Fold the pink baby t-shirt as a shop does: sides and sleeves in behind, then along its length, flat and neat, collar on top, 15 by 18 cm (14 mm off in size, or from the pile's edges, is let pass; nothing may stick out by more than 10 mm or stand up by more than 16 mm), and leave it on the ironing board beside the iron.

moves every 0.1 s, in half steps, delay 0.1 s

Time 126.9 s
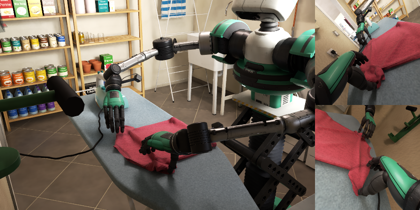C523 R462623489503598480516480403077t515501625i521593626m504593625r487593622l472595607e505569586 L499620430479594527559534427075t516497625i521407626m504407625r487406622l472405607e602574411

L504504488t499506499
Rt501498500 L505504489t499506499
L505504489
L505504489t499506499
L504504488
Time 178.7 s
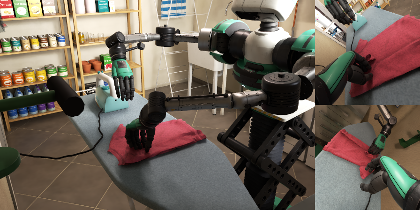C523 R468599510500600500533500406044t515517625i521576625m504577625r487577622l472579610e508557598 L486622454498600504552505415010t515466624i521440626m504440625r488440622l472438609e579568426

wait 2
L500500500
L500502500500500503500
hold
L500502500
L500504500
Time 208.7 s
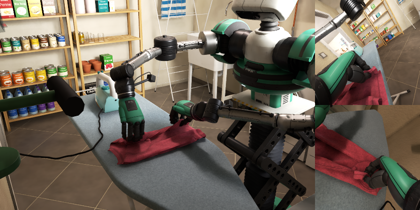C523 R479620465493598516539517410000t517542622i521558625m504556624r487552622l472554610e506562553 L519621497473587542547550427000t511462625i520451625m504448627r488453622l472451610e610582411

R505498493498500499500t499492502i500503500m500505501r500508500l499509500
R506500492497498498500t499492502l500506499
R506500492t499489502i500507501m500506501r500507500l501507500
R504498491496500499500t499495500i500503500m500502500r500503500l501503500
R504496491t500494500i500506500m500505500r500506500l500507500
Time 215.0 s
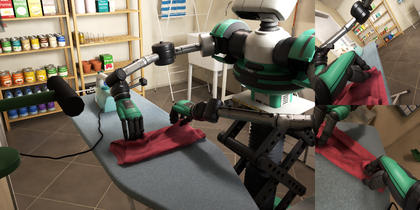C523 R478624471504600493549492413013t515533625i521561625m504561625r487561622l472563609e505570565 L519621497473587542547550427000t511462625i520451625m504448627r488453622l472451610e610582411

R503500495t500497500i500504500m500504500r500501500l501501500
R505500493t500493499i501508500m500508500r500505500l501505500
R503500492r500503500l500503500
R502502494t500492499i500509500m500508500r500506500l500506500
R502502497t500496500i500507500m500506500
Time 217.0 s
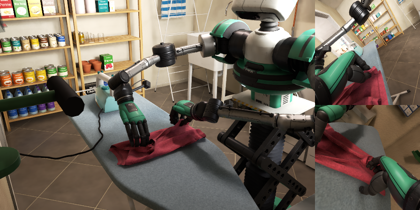C523 R482625465504600493549492413067t515507625i521589625m504589625r487586622l472588609e505571561 L519621497473587542547550427000t511462625i520451625m504448627r488453622l472451610e610582411

R502502497t501492499i500505499r500504500l500504499
R503502495t500491499i500506499m500506500r500505500l500504498
R503502495t500493500i500505500m500505500r500504500l500504499
R503500495t500493500i500504500m500505500r500505500l500505498
R502500494t500495500i500500501m500504500
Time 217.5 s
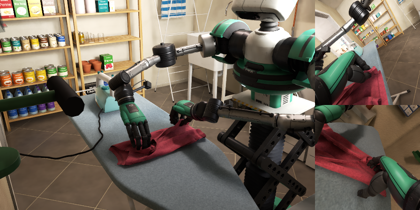C523 R483625464504600493549492413085t515497624i521597625m504596625r487592622l473593608e506571560 L519621497473587542547550427000t511462625i520451625m504448627r488453622l472451610e610582411

R502500494t500495499i500501500m499505499r500504500l500504498
R503502495t500499500i500503500m499506499r500505500l500504498
R503502495t500501501i500504500m500505500
R503500495i500504500m500502501r500503500l500502499
R503500495t500501501i500504500m500501501r500504499l500503499
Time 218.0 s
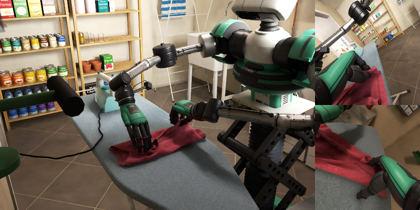C523 R483625462504600493549492413096t515491624i521600625m504604625r487599622l472599605e506571558 L519621497473587542547550427000t511462625i520451625m504448627r488453622l472451610e610582411

R503500495i500504499
hold
Ri499500500r500501500
Ri499500500m501500500
Rt500502501i501500500
Ri501500500r500499500
R501500498502500501500t500505501r500496500l500498501
R500498500505500503500t500510502i500497501m500498500
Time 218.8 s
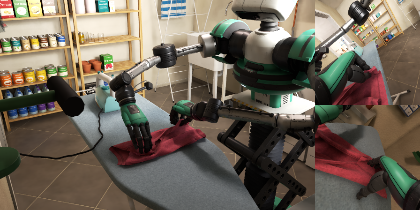C523 R484625462504600493549492413096t515491624i521602625m504603626r487603621l473600604e506571558 L519621497473587542547550427000t511462625i520451625m504448627r488453622l472451610e610582411

R500496500508502503500t500514503i499494502m500496500r500497500
R500496503506502502500r500498500
R499496504505500503500t500508501i500496501l499500500
Rt500491498i500501499r500502500l499502499
R498498503504500501500t500491498i500503499r500498500l499500500
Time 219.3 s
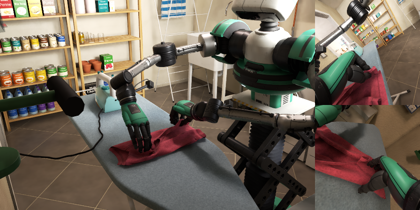C523 R484624462501600498549497413078t515505627i521598627m505600625r487598621l473597606e506569557 L519621497473586542547550427000t511462625i520451625m504448627r488453622l472451610e610582411

R498498503t500490498r500501500l500503499
R498496503502500501500t500497499i500501500r500498500l500501500
R498498503t500505501i500496501m500498500r500497500l500499500
R497498505502500501500t500501500i500497500r500500501l500501500
R498500506t500503500i500499500r500499500l499500500
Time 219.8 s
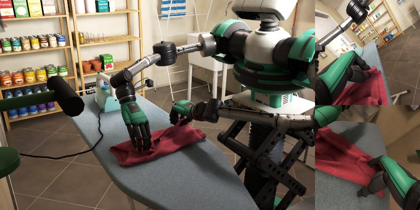C523 R483624463500600500549500413088t515497625i521600626m505599625r487597621l473596607e506569557 L519621497473587542547550427000t511462625i520451625m504448627r488453622l472451610e610582411

R498498506502500501500t500496499i500502499r500501500l499503499
R498500506502500501500t500498500r500499500l500501500
R497498505502500501500t500504501i500497501m499498500r500497500l500499500
R497500505t500503500i500497500m499496500r500498500l501500500
R497500505t500501499i500496500l500501500
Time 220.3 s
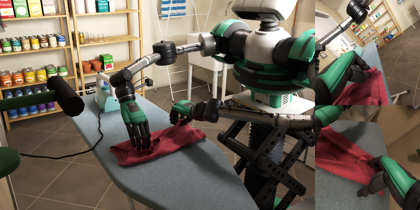C523 R482623464499600501549501413086t515497625i521599626m504598625r487596622l472595607e506568558 L519621497473587542547550427000t511462625i520451625m504448627r488453622l472451610e610582411

R497500508t500499499m500497500l500500501
R497498508502500501500t500497500i500501500m500499500r500498500l500498501
R495498507t500506501i500498500m500497500r500496500l500496502
R497500505t500502500m500499500r500499500l500501500
Rt500506500m500499500r500498500l500498501
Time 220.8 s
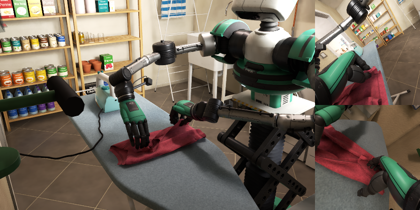C523 R481623466499600502549502413081t515499625i521596626m504594625r487592622l472594607e505568559 L519621497473587542547550427000t511462625i520451625m504448627r488453622l472451610e610582411

Rt500512500i500494501m500496500r500498500l500498501
Rt500497499i501500500m501500500r500502500l500501500
Rt500495499m500501500
Rm500502500l500503499
hold
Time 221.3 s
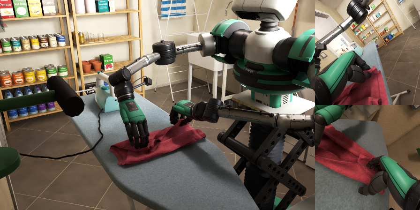C523 R481623466499600502549502413075t515503625i521593626m504593625r487593622l473593608e505568559 L519621497473587542547550427000t511462625i520451625m504448627r488453622l472451610e610582411

Rt500499500
R499498502
R498498503
R497500505i500499500
R497500505t500501500i499500500m500499500r500499500l500499500
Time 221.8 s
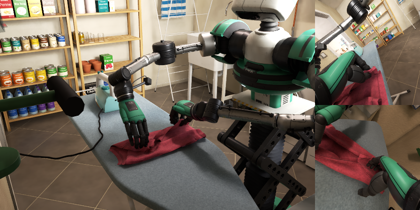C523 R480623467499600502549502413078t515500624i521594626m504594625r487594622l472595607e505568559 L519621497473587542547550427000t511462625i520451625m504448627r488453622l472451610e610582411

R495500507t500503500r500495500l500496502
R495498507502500501500t500501500i500501500m500499500r500499500l500499500
R495498507i500499500r500501500l500501500
R495498507i501500500m500499500r500502500
R494500508t500502500i500501500r500498500l500498501
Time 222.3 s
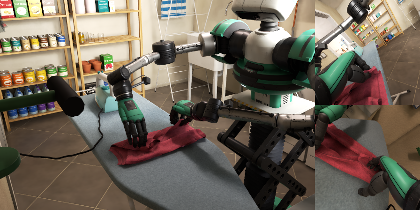C523 R479623468498600502549503413077t515502624i521593626m504593625r487592622l472594607e505568560 L519621497473587542547550427000t511462625i520451625m504448627r488453622l472451610e610582411

R494500508503500500500t500507500i500498500m500498500r500496500l500496501
R494498508t499500500r501500500l501500500
R494498508502500501500t500498500r500501500l500502499
R494498508r500502500
R495498507t500499500m500499500
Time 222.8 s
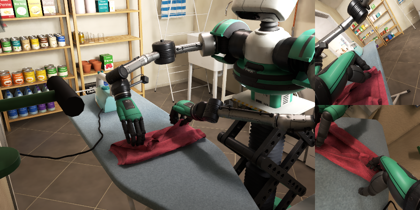C523 R477623471498600504549504413074t515503624i521592626m504592625r488591622l473592608e505568560 L519621497473587542547550427000t511462625i520451625m504448627r488453622l472451610e610582411

R495498507i500499500
R495500507502500501500
R495500507
hold
R498498503
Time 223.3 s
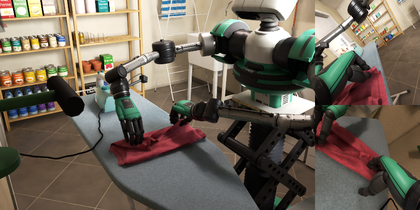C523 R476623472498600504549505413074t515503624i521591626m504591625r488592622l473590609e505568561 L519621497473587542547550427000t511462625i520451625m504448627r488453622l472451610e610582411

hold
hold
hold
R500492500498500499500t500501500r500498500l499501500 L503500500493502495500i500512495e488476496
R499484502497500498500t500505500i500498500m500498500r500494500l499498500 L502500497484502491500t505483494i501507497m500505496r500498500l500498500e479456495
R499480504495500497500t500502500r500498500l500502500 L503498495481500489500t504496498i501494501m500496498r500493500l500494500
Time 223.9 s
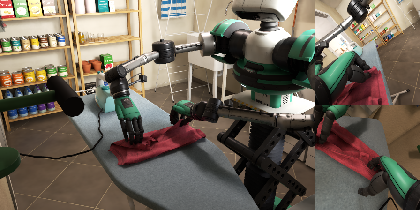C523 R476622472498600504549505413074t515503624i521591626m504591625r488591622l473590609e505567561 L519621496475588541547548426000t511462625i520451625m504448627r488453622l472451610e609580410

R499478504495502497500t500504500i500498500r500496500l500498500 L505498496481500489500t503498500m500498499l500494500
R499480504497502498500t500510500i500495500m500497500r500496500l500497500 L505500493481500489500t503505500i499491499m500493499r500493500l500488500
R499478504497502500500t499500500i500501500m500499500r500499500l500499500 L505498493480500486500t503503500i499495499m500497499l500495500
R497476508498502499500t500504500i500498500m500497500r500497500l500497500e498484516 L503496495480500486500t502508500i500491499m500492499r500491500l501493500
R497476510498504499500t500498500i500498500m500497500r500501500l500501500 L503496495481500489500t500503500i500497500m500498500r500495500l501497500
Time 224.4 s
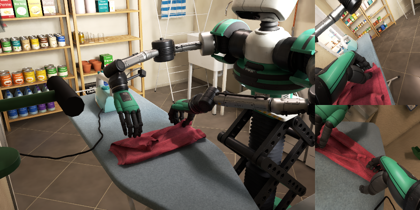C523 R476617473500600501548501412062t515511625i521587626m504588625r488585622l472587609e504566564 L520621494485596525551529419007t515464624i521442625m504442625r488444622l472440610e603569410

R498476516500506500500t500503500i500499500m500499500 L506496495481500489500t499507500i500494500m500494500r500492500l501493500
R499474522500508500500t500508500i500497500m500498500r500499500l500499500 L506496495479500488500t499503500i500498501m500497501r500496500l500495500
R500472524500508500500t500499500i500501500m500499500l500498500 L505496496481500489500t500507500i500494500m500493500r500493500l500492500
R500474527500508500500t500504500i500496500m500497500r500497500l500497500 L505496496483500490500t500503500i500498500m500497500r500497500l500497500e480470511
R499476529500510500500t500498500i500498500 L505498493485500490500t500505500i500496500m500496500r500495500l500495500
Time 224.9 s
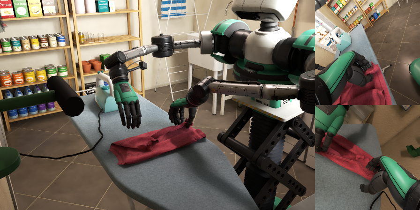C523 R475610478500600500543500410056t515514625i521585626m504585625r488584622l472585609e503563571 L522621492496600507553509416022t515472624i521434625m504434625r488434622l473432610e597561412

R499476529500510500500t500501500i500499500m500499500r500497500l500498500 L505498493487500491500t500502500r500498500l500498500
R499478529501510498500t501508499i500497500m500498500 L506500495489500492500t500503500i500496500m500497500r500497500l500497500
R500480527501510498500t500501500i500496500m500496500r500498500l500498500 L506498495489500495500t500502500
R501484526500510500500t500504500m500498500l500499500 L507500493489500495500t500503500m500498500r500498500l500498500
R501484526500510500500t500497500m500498500r500499500l500499500 L506500495490502493500i500499500
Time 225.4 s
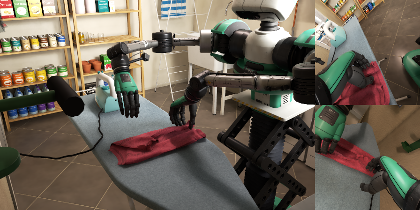C523 R475604486500600500534500406048t515518624i521581626m504582625r488581622l472583609e504560580 L524620490503600495554494416032t515476624i521429625m504430625r488429622l473427610e594556414

R500484527500510500500t500498500i500499500m500498500r500499500 L505500496492502494500
R500486527500512500500t500498500i500498500r500498500l500499500 L503498495493500495500
R503488527500512500500 L503500495495500497500
R503490527500512500500i500499500l500499500 L504500498495500497500
R502490528501512498500m500499500 L504502498495500497500
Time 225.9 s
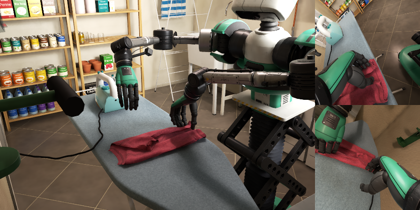C523 R475600493500600500524500403048t515516624i521578626m504579625r488579622l472581609e505559589 L525620489508599488553486416035t515478624i521428625m504428625r488428622l473426610e592554415

R503492527501512498500
R503494517 L501500498497500500500
hold
L501500498500500500500
L500500500
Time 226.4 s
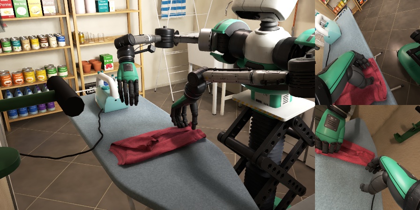C523 R475599498500600500517500401047t515516624i521578626m504578625r488578622l472581609e507558595 L526621488509598485553483417035t515478624i521428625m504428625r488428622l473426610e591554416

hold
hold
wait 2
L500502500
L500504500
L502504501
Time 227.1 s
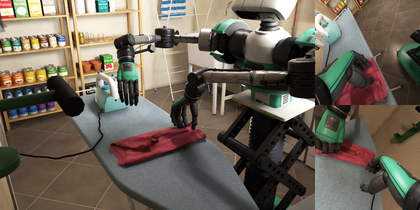C523 R475599498500600501517500401047t515516624i521578626m504578625r488578622l472581609e507558595 L526621488509599486553483417035t515478624i521428625m504428625r488428622l473426610e591554416

hold
L500502500
L501502498
Lm501499500
L500504500
hold
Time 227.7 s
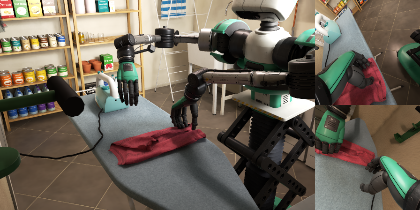C523 R475599498500600501517500401047t515516624i521578626m504578625r488578622l472581609e507558595 L526621488509599486553483417035t515478624i521428625m504429625r488428622l473426610e591554416

Lm500498501
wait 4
L503498500
L501494498i501499500
L500490500500500500500i501499501m500498501
L500488500502498501500
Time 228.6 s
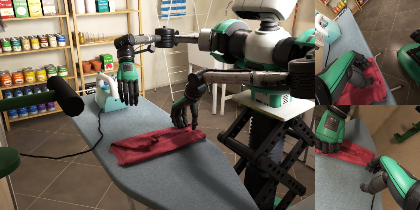C523 R475599498500600501517500401047t515516624i521578626m504578625r488578622l472581609e507558595 L526621488509599486553483417036t515478624i521428625m504428625r488428622l473426610e591554416

L501486498m499500500
L501484498502498501500i499501499m500501499
L500484497
L500484497503498502500
L499484494503496502500
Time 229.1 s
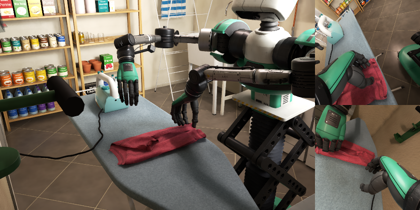C523 R475599498500600501517500401047t515516624i521578626m504578625r488578622l472581609e507558595 L526618488509599487554485417036t515478624i521428625m504428625r488428622l473426610e593553415

L501484491503494502500t500501500i500499500m500499500r500499500l500499500
L500482486503492502500
L499480480503490502500i500498500m500499500r500498500l500498500
L500480476503486502500t500501500
L500480473505484503500t500502500m500499500r500498500l500498500
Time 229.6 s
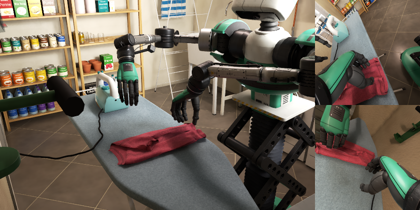C523 R475599498500600501517500401047t515516624i521578626m504578625r488578622l472581609e507558595 L526613485507599491559489420037t515479624i521427625m504427625r488427622l473425610e597552413

L501480471505484503500r500499500
L502480470503484502500i500499500m500498500r500499500l500498500
L499480470503484502500m500499500
L499482470503486502500t500501500i500499500m500499500r500499500
L499484470502486501500i500499500e526488491
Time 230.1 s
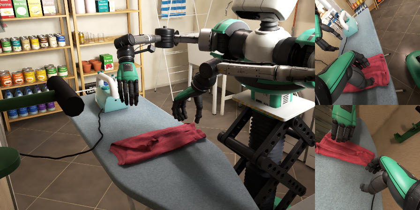C523 R475599498500600501517500401047t515516624i521578626m504578625r488578622l472581609e507558595 L526608477505600496571494430041t515481624i521425625m504425625r488425622l473422610e605551409

L499486470502486501500t500501500i500499500m500499500r500499500
L499486470502488501500
L499486470500488503500t501501500i500499500m500499500r500499500l500499500
L499486467500486503500
L497488466502486501500t500502500i500499500m500499500r500499500l500499500
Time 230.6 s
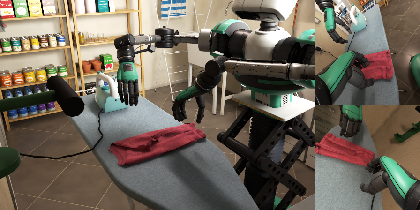C523 R475599498500600501517500401047t515516624i521578626m504578625r488578622l472581609e507558595 L525604469503600498579496439043t515482624i521424625m504424625r488424622l473422610e612550407

L497488466502488501500t500501500
L498488464500488503500t500501500i500499500m500499500r500499500l500499500
L497490463500486503500
L497490463502486501500t500501500r500499500
L498490462500488500500
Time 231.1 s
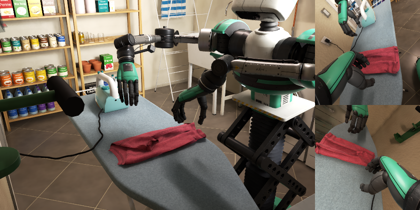C523 R475599498500600501517500401047t515516624i521578626m504578625r488578622l472581609e507558595 L524601459501600500586499450045t515483624i521423625m504423625r488422622l472421610e618550405

L497492463499488502500
L497494476
hold
hold
hold
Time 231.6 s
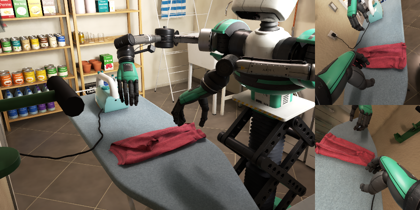C523 R475599498500600501517500401047t515516624i521578626m504578625r488578622l472581609e507558595 L524599452500600500590500457046t515484624i521423625m504423625r488422622l472420610e621550405

hold
R500500476497496505500t500497500i500502500m500503500r500503500l500503500e496494488 L502502518500508500500t500503500i500497500m500497500r500498500l500497500
R500500451494492508500 L503506534500516500500r500497500e486496502
R502502442496490509500t500494500i500506500m500506500r500506500l501503500 L503508537500518500500t500504500i500496500m500496500r500496500l500496499
R501504444497490508500t500498500i500502500m500502500r500502500l500501500 L502508536502518501500t500502500m500498500
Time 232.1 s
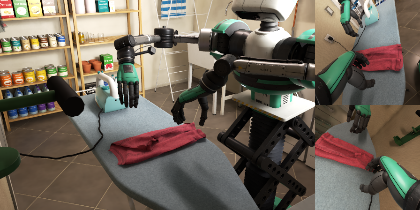C523 R475599491497600498521499402052t515513624i521580626m504581625r488581622l472583609e506557592 L524600457500600500587499450051t515486624i521420625m504420625r487420622l472418610e620550405

R501508447497490508500t500494500i500506500m500506500r500506500l501503501 L505510535502518501500t500504500i500496500m500496500r500496500l500496500
R500506448496490509500t500498500i500502500m500502500r500502500l500503500 L503510534500516500500t500502500i500498500m500498500r500498500l500498500
R500506451496490509500t500493500i500507500m500506500r500506500l500506499 L503510534500516500500t500504500i500496500m500496500r500496500l500497500
R501508454495492507500t500498500i500502500m500502500r500502500l500502499 L502510531500514500500t500502500i500498500m500498500r500498500
R500510456495492507500t500494500i500506500m500506500r500506500l499507498 L502510531500514500500t500504500i500497500m500497500r500497500l501500501
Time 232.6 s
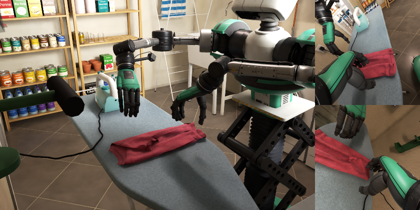C523 R475601477490599494530498405066t515506625i521588626m504587625r488588622l473588610e504558579 L525603466500600500578500437061t515491624i521415625m504415625r487415622l472413609e615551406

R500510458497492508500t500497500i500503500m500503500r500503500l500504499 L501512530502514501500t500502500l500499500
R499510460497492508500t500495500i500505500m500505500r500505500l500505498 L500514527502512501500t500503500i500497500m500497500r500498500l500498499
R499510463498492506500 L501514526500510500500r500498500
R498514464498492506500t500497500i500503500m500503500r500503500l500503499 L501514526500510500500l500496499e485500504
R498516464498492506500t500497500i500502500m500503500r500503500l499504498e502502467 L501516526502510501500t500502500i500499500m500499500r500498500l499495498e484500508
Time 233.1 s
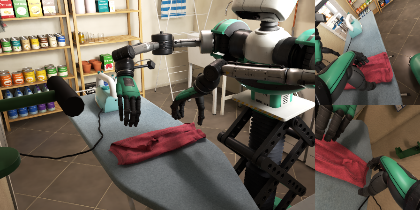C523 R475604466485598491537497407078t515501625i521593626m504593625r488594622l473593608e504560569 L525606473500600500570500429068t515494624i521412625m504412625r487412622l473413610e610553407

R498522464497492505500 L501518526502508501500m500499500
R498524464497492505500t500498500i500502500m500502500l500503499 L501520526502508501500i500499500m500499500
R497528466497492505500 L501522526502508501500i500499500m500499500
R498530469497492505500t500499500m500501500r500501500l499504498 L500524524502508501500t500501500i500499500m500499500r500499500l499496499
R497530473498494503500 L501522523502506501500
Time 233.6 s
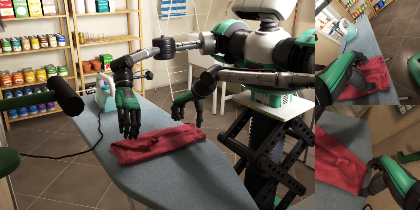C523 R474611455481597487545497411084t515497625i521597626m504596625r488597622l473596607e505564557 L525613481499600501563502423071t515496624i521411625m504410625r487410622l473411609e605555409

R499530477498494503500t500499500i500501500m500501500 L500522517502506501500
R499526484 L501520513
R500524490499498502500 L501518508500502500500
R499518494 L502516504
R501518498 L502516501
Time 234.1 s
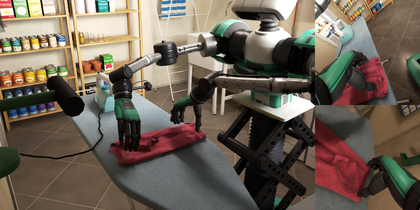C523 R473618451481597485548496412086t515496625i521598626m504597625r488597622l473595607e507568553 L525618484499600502561502421071t515496624i521410625m504410625r487409622l472408608e603557409

R500516500 L500514500
R500514500 L500512500
R500514500 L500512500
R500514503 L500512500
R502512501 L500510500
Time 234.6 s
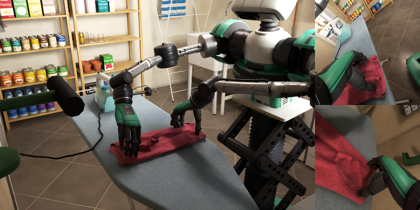C523 R473622451480597485548496412086t515496625i521598626m504597625r488597622l473595607e507570552 L525621484499600502561502421071t515496624i521410625m504410625r487409622l472408608e602559410

R500510500 L502508501
hold
L500502500
L500502500t501500500
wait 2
Rm500501500r500501500 Lt501501500i500498500m500498500r500498500l500498499
Rt501498500i500501500m500502500r500502500l500505498 L503502500t501502500m500497500
L503502500500498500500t501504500i500496500m500495500r500497500l500497499
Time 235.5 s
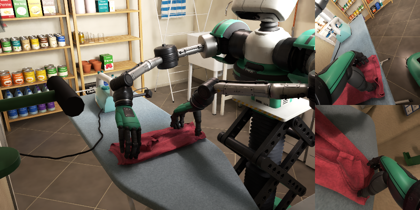C523 R474624451480597485548496412087t515496625i521598626m504598626r488598622l473595607e507571552 L525623484499600502561502421073t515497624i521409625m504409625r487408622l472408608e602560410

Rt501497500i500502500m500502500r500503500l499505498 Li500498500m500497500r500499500l500497499
Rm500502500 L503502502t501507500i500496500m500494500r500496500l500495498
Rt500497500i500503500m500503500r500503500l500502499 L504502501500498500500t501505500i500498500m500496500r500498500l500498499
R498500499t500497499 L504502501t501509500i500495500m500492500r500495500l500496498
Rt500496499i500502500m500502500r500502499l500502499 L504502501502496501500t501506500i500497500m500495500
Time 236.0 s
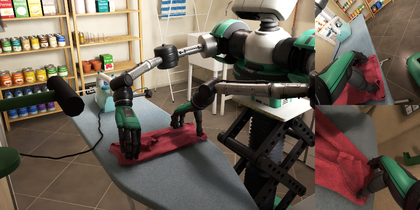C523 R473624451480597485548496412094t515492624i521602626m504601626r487602622l472601604e507571552 L526623484499600501562502422084t515503624i521405625m504403625r487404622l472404607e602560410

R500500500502498501500 Lt501508498i500495500m501492500r500494500l500495498
Rt499497499i500501500m500502500r500502500l500502499 L503502500501498498500t501507498i500495500m501493500r500495500l500496498
Ri500502499 L504502501501498498500t502508497m500497500r500496500
Rt500499500i500503499m500502500r500502500 L503502502500498500500t501506498i500497500m500501500r500497500l500498499
R500500500t500501500 L502502501500498500500t501504498r500497500l500497498
